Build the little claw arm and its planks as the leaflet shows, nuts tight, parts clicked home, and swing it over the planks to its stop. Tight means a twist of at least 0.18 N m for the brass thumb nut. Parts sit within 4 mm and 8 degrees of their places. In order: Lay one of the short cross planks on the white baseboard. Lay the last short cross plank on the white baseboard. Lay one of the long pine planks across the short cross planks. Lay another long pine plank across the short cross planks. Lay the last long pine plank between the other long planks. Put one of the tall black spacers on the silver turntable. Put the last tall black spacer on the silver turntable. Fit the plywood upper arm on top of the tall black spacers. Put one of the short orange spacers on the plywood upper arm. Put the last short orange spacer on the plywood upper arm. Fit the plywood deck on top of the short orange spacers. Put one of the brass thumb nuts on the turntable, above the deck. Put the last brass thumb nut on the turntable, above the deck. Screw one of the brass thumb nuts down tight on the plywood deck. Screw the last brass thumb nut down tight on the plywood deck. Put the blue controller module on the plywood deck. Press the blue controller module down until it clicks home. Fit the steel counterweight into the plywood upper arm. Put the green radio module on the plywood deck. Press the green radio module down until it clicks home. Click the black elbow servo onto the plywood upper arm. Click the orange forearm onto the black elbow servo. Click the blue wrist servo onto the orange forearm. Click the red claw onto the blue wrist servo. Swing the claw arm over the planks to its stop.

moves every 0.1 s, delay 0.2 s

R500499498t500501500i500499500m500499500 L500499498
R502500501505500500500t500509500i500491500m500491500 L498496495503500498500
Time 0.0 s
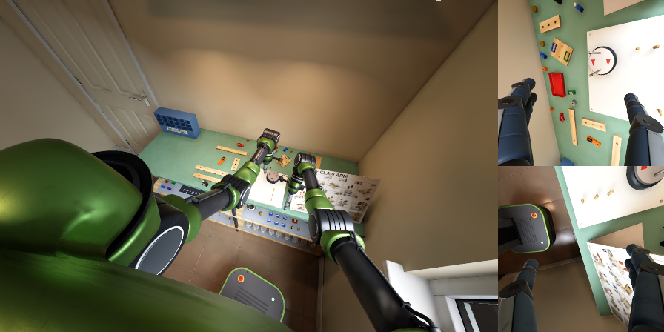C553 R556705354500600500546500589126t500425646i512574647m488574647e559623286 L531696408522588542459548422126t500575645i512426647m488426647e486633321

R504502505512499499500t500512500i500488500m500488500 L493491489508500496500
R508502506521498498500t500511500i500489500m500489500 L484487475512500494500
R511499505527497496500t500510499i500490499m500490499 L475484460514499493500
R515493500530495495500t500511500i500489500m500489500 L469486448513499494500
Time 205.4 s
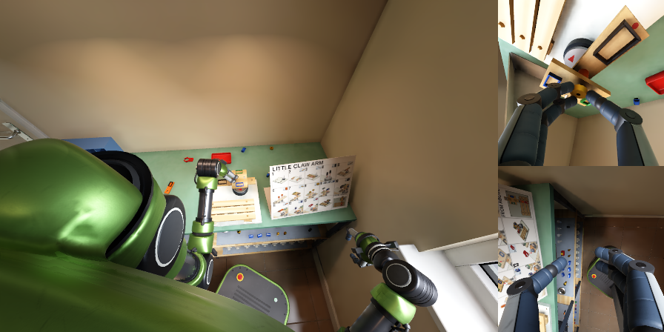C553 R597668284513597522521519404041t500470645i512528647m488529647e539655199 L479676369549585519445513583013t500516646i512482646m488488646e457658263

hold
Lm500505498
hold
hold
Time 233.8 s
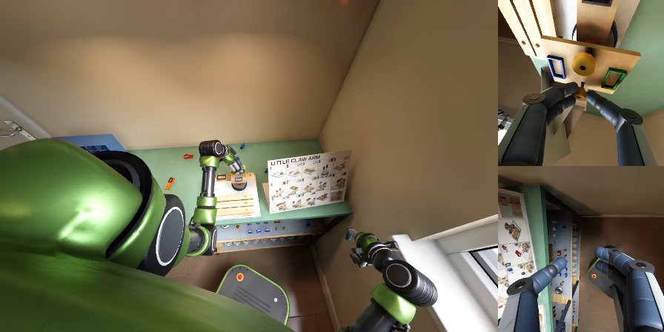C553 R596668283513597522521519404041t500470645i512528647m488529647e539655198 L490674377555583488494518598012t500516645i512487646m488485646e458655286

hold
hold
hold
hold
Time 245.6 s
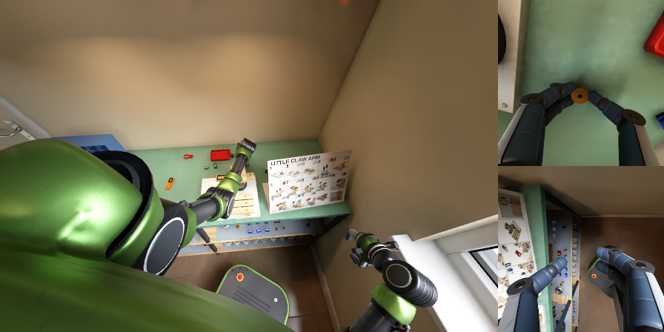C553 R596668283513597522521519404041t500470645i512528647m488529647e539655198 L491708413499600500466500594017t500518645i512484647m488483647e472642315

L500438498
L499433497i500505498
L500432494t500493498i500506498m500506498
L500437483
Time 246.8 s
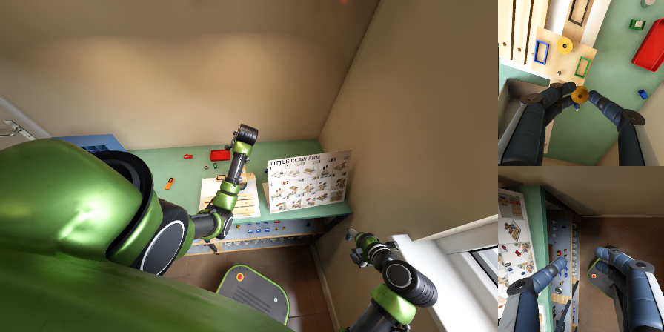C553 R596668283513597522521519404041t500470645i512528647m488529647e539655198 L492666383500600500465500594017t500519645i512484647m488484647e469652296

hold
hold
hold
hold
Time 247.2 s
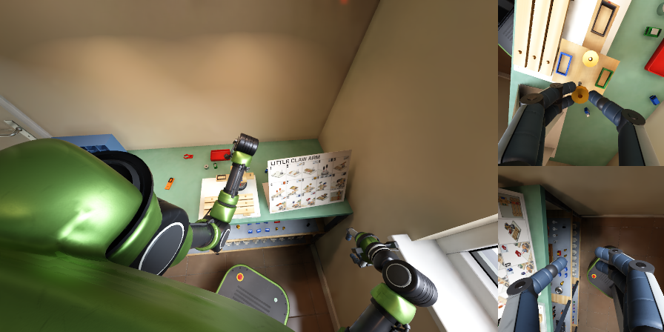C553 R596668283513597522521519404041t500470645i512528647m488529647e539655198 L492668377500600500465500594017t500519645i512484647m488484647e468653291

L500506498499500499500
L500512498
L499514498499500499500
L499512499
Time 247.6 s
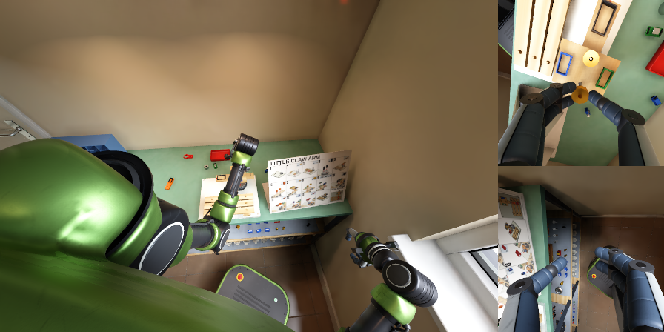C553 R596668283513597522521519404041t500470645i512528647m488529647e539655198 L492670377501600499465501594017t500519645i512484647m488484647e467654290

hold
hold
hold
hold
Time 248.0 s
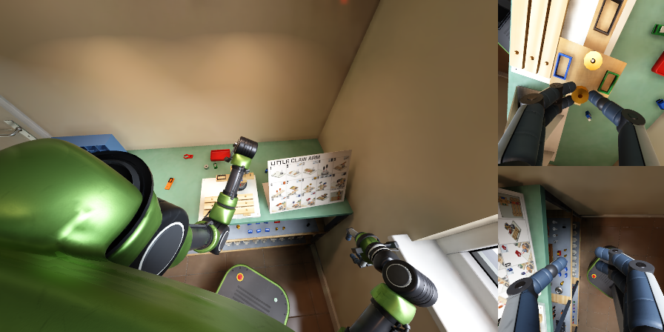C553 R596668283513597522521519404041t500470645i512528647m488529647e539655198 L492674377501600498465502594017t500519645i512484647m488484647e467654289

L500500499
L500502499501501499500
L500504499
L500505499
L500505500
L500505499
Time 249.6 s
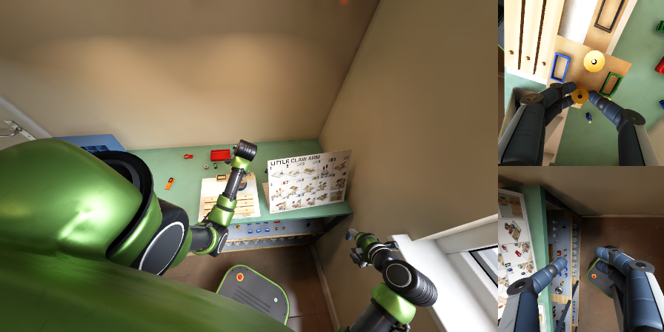C553 R596668283513597522521519404041t500470645i512528647m488529647e539655198 L492677377502600499466501594017t500519645i512484647m488483647e466655288

L518481503t500503500i500496500m500496500
L528484505t500506500i500492500m500492500
L531491506t500504500
L526495505t500503500i500495500
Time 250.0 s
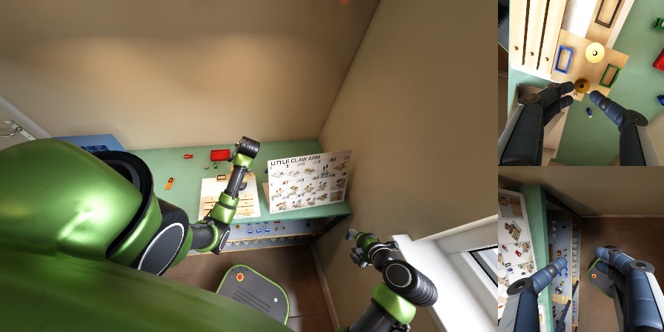C553 R596668283513597522521519404041t500470645i512528647m488529647e539655198 L497672378502600499466501594026t500523646i512480647m488479647e469653291

L516498502
hold
hold
hold
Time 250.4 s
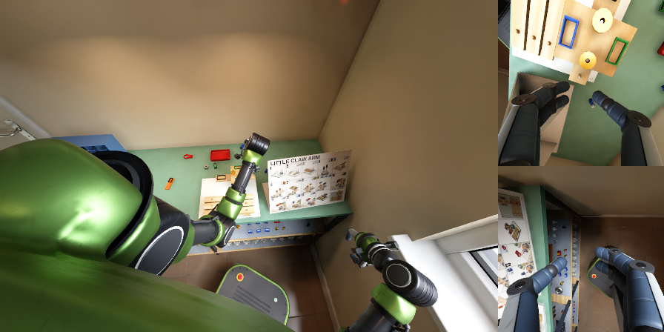C553 R596668283513597522521519404041t500470645i512528647m488529647e539655198 L504671379502600499466501594034t500526646i512475647m488475647e472652294

hold
L500499500
R500496499e501497501 L500496500e500497500
R500491499e501491500 L500491499e500491500
R500483499e500484500 L500483499e500484499
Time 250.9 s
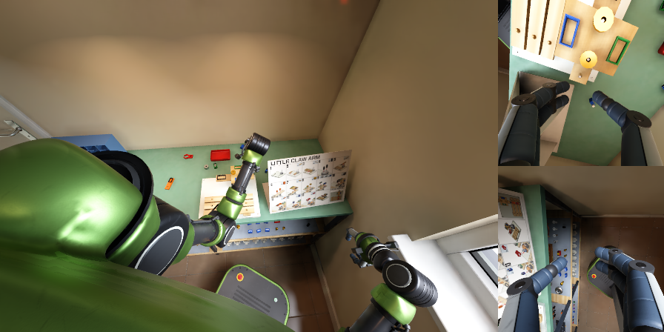C553 R596668283513597522521519404041t500470645i512528647m488529647e539655198 L504671379502600499466501594034t500526646i512475647m488475647e472652295

R499476499e501478501 L499476499e500478500
R499470499e502476502 L499470499e501474502
R499468499e503475503 L499468499e501473502
R500470499e502475502 L500469499e501473501
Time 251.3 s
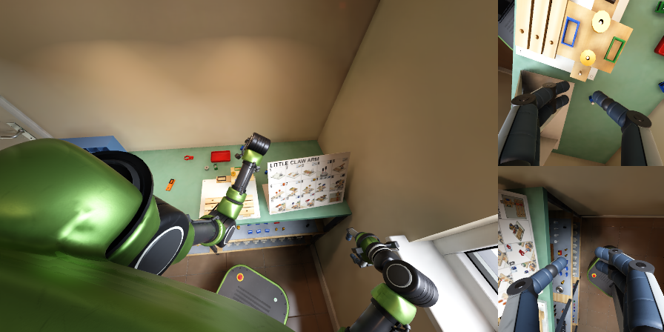C553 R596667283513597522521519404041t500470645i512528647m488529647e539654198 L504670379502600499466501594034t500526646i512475647m488475647e472650295

R500472499e501474501 L500472499e500474501
R500473499e501474501 L500473499e500474500
R499475499e500474500 L500474499e500474500
R499475499e500474500 L499474499e500474500
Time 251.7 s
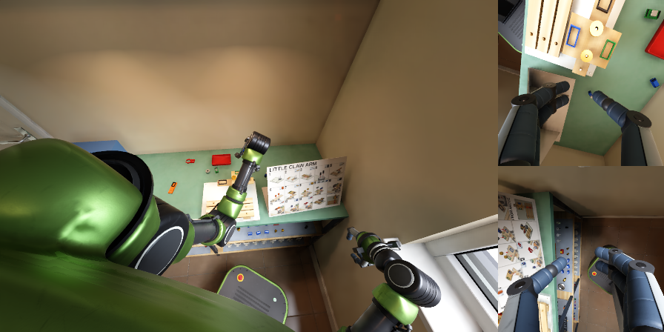C553 R596666283513597522521519404041t500470645i512528647m488529647e539654199 L504669379502600499466501594034t500526646i512475647m488475647e473650295

R499474499e500474500 L499474499e500474500
R500473499e501474501 L499474499e500474500
R500474499e501474501 L500474499e500474500
R500474499e501474501 L500473499e500474500
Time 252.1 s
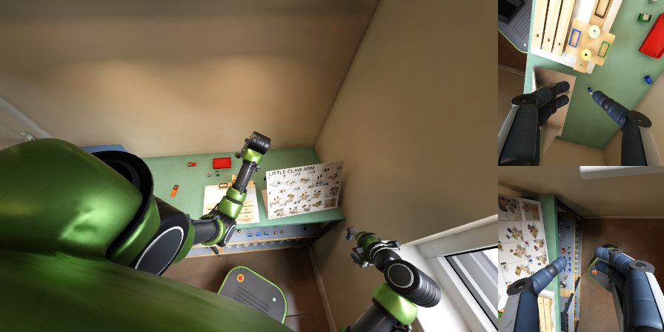C553 R596666283513597522521519404041t500470645i512528647m488529647e539654199 L504669379502600499466501594034t500526646i512475647m488475647e473650295

R499474499e500474500 L500474499e500474500
R499474499e500474500 L499474499e500474500
R499474499e500474500 L499474499e500474500
R500477499e499474499 L499476499e499474499
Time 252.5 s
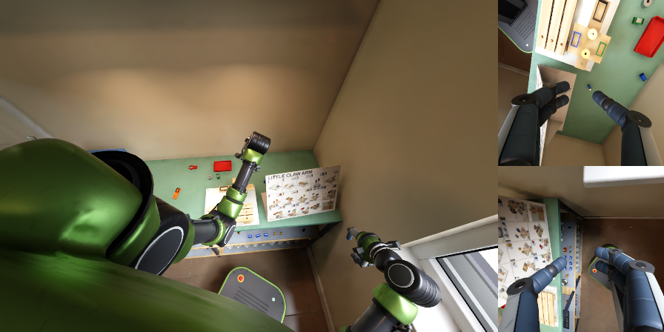C553 R596666283513597522521519404041t500470645i512528647m488529647e539654199 L504669379502600499466501594034t500526646i512475647m488475647e473650295

R500482499e498475498 L500481499e499477498
R500489499e498483498 L500489499e499485498
hold
R499498499
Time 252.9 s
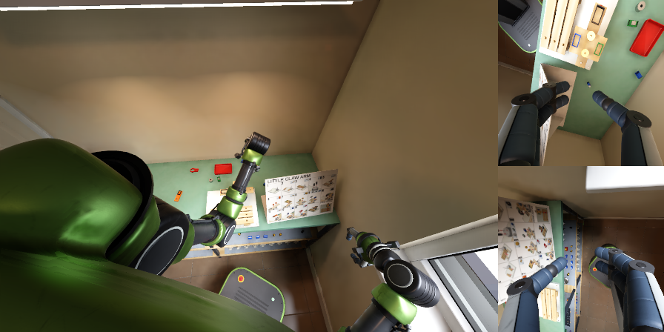C553 R596667283513597522521519404041t500470645i512528647m488529647e539654198 L504670379502600499466501594034t500526646i512475647m488475647e472651294

hold
hold
B500499502
B502493509
B504484522
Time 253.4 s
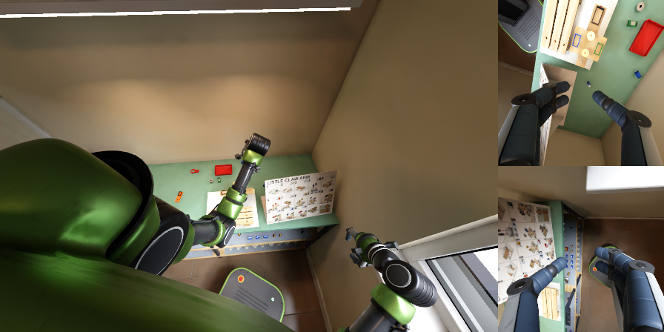C553 R596668283513597522521519404041t500470645i512528647m488529647e539655198 L504671379502600499466501594034t500526646i512475647m488475647e472652294

B507474537
B510465550
B513457561
B515451569
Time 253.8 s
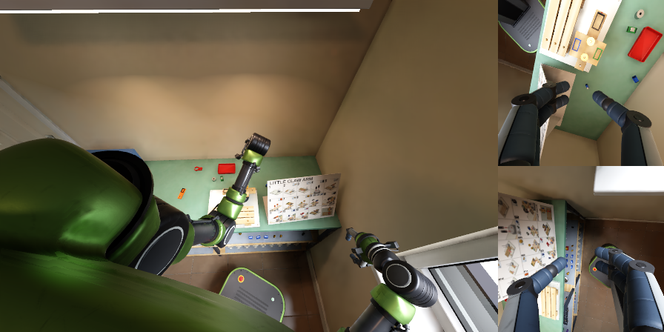C553 R597667283513597522521519404041t500470645i512528647m488529647e543655198 L505671379502600499466502594034t500526646i512475647m488475647e475652293

B516448574
B517446577
B517447576
B516450572
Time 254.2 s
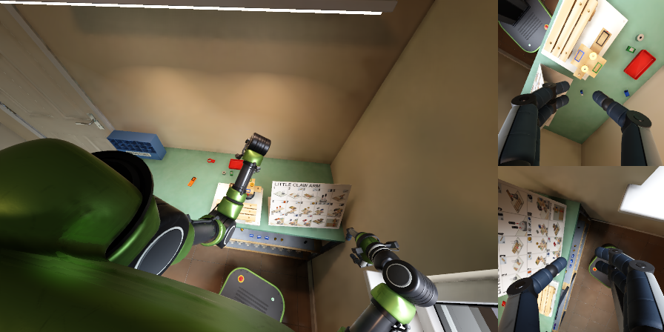C553 R596668284513597522521519404041t500470645i512528647m488529647e542655199 L504671380502600499466501594034t500526646i512475647m488475647e473652294

B514455565
B512461556
B509469545
B506478531
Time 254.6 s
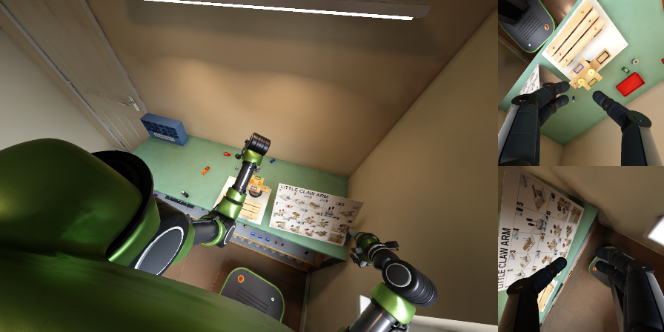C553 R596668284513597522521519404041t500470645i512528647m488529647e540655199 L504671380502600499466501594034t500526646i512475647m488475647e472652294

B503489517
hold
hold
hold
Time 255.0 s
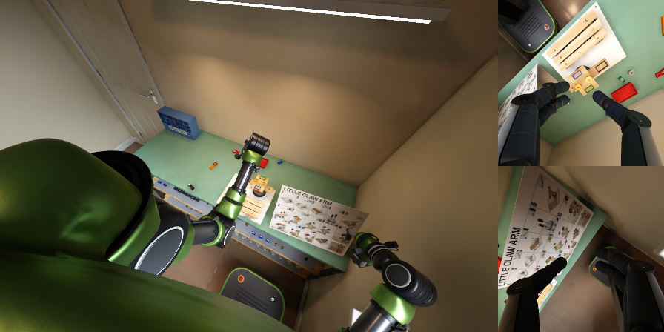C553 R595668283513597522521519404041t500470645i512528647m488529647e537655198 L503671379502600499466501594034t500526646i512475647m488475647e470652294

hold
hold
L504499499500499499500
L510501502502493493500
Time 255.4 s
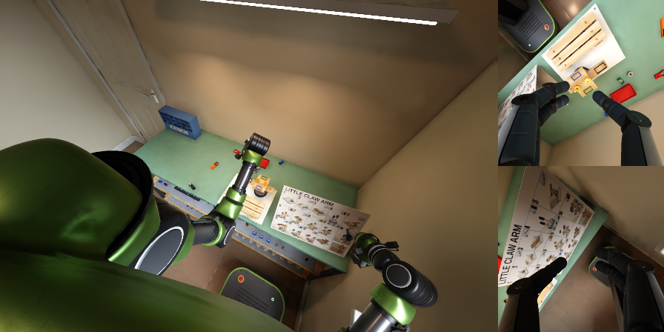C553 R597668283513597522521519404041t500470645i512528647m488529647e540655198 L504671379502600499466502594034t500526646i512475647m488475647e473652294

L518504506503486486500
L526505510504478479500
L532504513505474474500
L534501516505471471500
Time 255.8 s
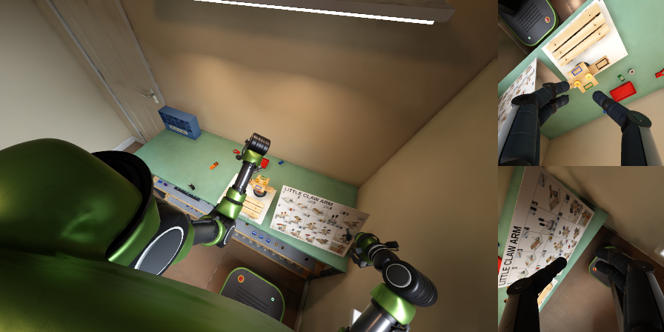C553 R596668283513597522521519404041t500470645i512528647m488529647e538655198 L507671380508600501460502592034t500526646i512475647m488475647e472652294

L533500517505470470500
L531498519504469470500
L528496520503469471500
L524494521502469471500
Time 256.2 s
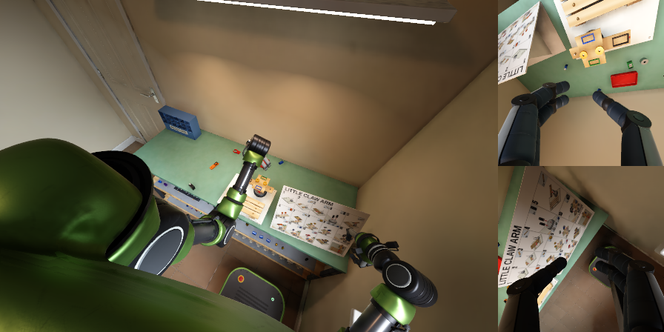C553 R596668283513597522521519404041t500470645i512528647m488529647e539655198 L521672387541590516433517572034t500526646i512475647m488475647e472652294

L521493522501469471500
L516493522501469471500
L513492523500469471500
L509492522500468472500
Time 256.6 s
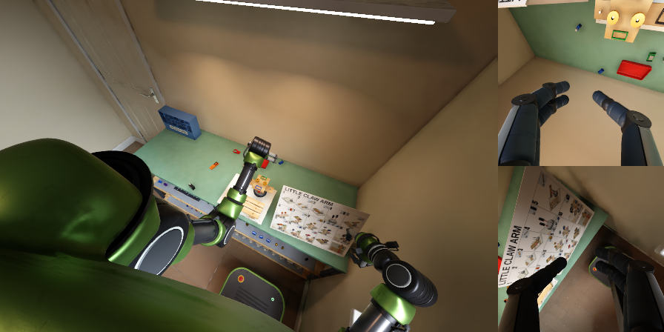C553 R596668283513597522521519404041t500470645i512528647m488529647e539655198 L529671394557575534421538548034t500526646i512475647m488475647e472652294

L506492522499468472500
L502493521498468472500
L498495520497468472500
L494497519496468472500
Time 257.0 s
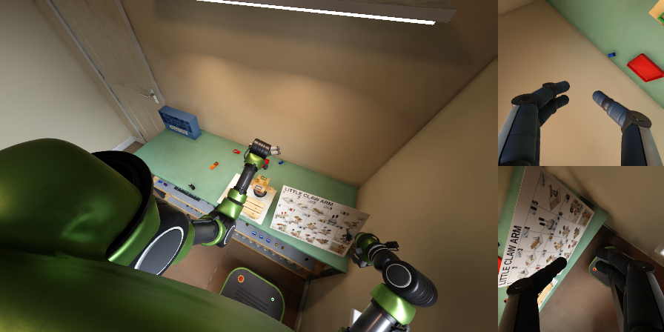C553 R596668283513597522521519404041t500470645i512528647m488529647e539655198 L533668404561552560428568515034t500526646i512475647m488475647e472652295

L491498518496467473500
L489500516495467473500
L487502514495467474500
L485505512494468474500
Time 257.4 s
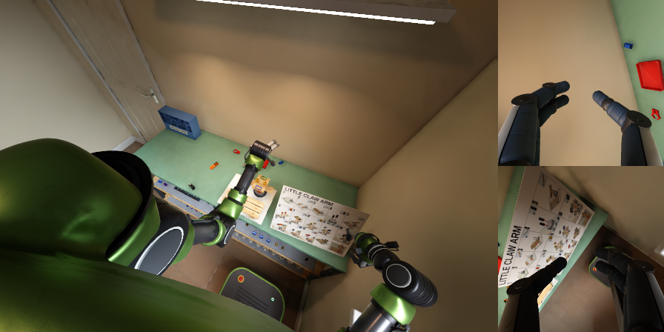C553 R596668283513597522521519404041t500470645i512528647m488529647e539655198 L531666411548536580454588488034t500526646i512475647m488475647e473651295

L484508510493468474500
L483510507492467474500
L482513505492467474500
L482515502492467475500
